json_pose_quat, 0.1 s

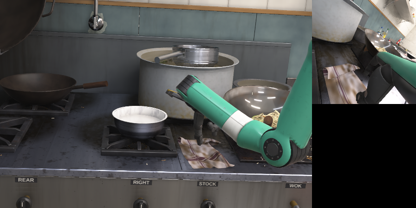R 579 -239 873, 6 -18 -98, -7 -98 17, 38, tips 21 18 153, 22 98 155, 9 54 93. Camera -270 1067 1442, 62 -73 -29, -75 -66 6
{"arm": {"position": [0.579, -0.239, 0.873], "rotation": [0.087, 0.995, -0.034, 0.032], "gripper": 0.038, "thumb": [0.021, 0.018, 0.153], "index": [0.022, 0.098, 0.155], "middle": [0.009, 0.054, 0.093]}}

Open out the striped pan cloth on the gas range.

{"arm": {"position": [0.590, -0.246, 0.875], "rotation": [0.107, 0.993, 0.033, 0.022], "gripper": 0.039, "thumb": [0.022, 0.018, 0.153], "index": [0.022, 0.099, 0.155], "middle": [0.009, 0.055, 0.093]}}
